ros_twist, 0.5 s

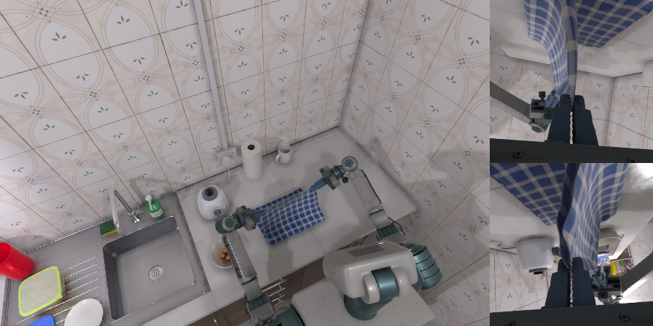R 607 -273 1039, 10 84 -54, -98 16 7, 3. L 595 17 1046, 13 -90 -43, 98 17 -8, 3. Camera -10 277 2236, 60 -20 -77, -41 -91 -8

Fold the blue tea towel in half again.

right_twist: {linear: {x: 0.065, y: 0.002, z: -0.081}, angular: {x: 0.00, y: 0.04, z: -0.06}}
right_gripper: {position: 0.000}
left_twist: {linear: {x: 0.067, y: 0.001, z: -0.077}, angular: {x: 0.02, y: 0.03, z: 0.07}}
left_gripper: {position: 0.000}
